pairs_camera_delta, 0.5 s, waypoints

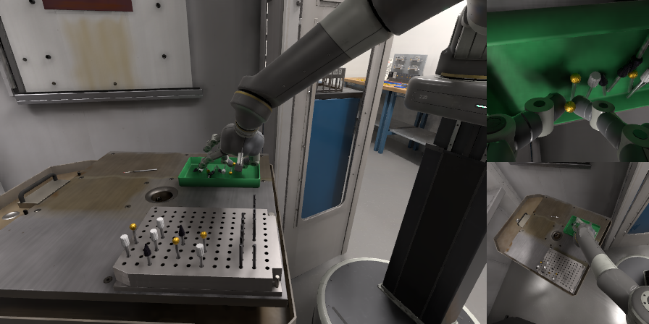R -25 3 774, -18 49 86, -97 -23 -7, 3, tips 0 -14 176, 30 95 177, 0 13 178, -30 94 176. Base. Camera 359, 0 -91 -41

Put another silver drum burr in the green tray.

position x=-21 y=-25 z=-77 rotation rx=-13.9 ry=-1.6 rz=-2.3 grip=+21 thumb thumb_x=+0 thumb_y=-11 thumb_z=+0 index index_x=+0 index_y=+25 index_z=-15 middle middle_x=+0 middle_y=+10 middle_z=+0 ring ring_x=+0 ring_y=+23 ring_z=-14 | base forward=+0 left=+0 turn_left=+0.0
